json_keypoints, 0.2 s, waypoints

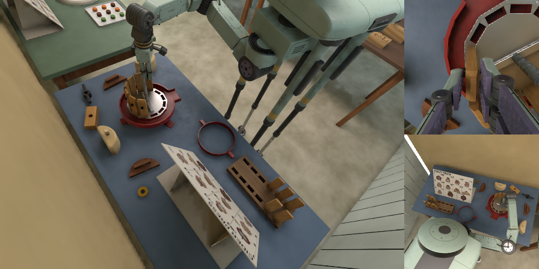R 626 -210 183, 1 0 -100, 49 87 0, 18. Base. Camera 804 453 840, -33 -39 -86, -87 47 12
{"arm": {"points": [625.3, -209.2, 302.7, 617.0, -226.5, 182.7, 635.9, -193.0, 182.7]}, "base": [0.0, 0.0, 0.000]}

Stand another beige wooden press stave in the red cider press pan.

{"arm": {"points": [625.6, -209.2, 302.7, 615.3, -229.4, 182.7, 637.6, -190.0, 182.7]}, "base": [0.1, 0.0, 0.000]}
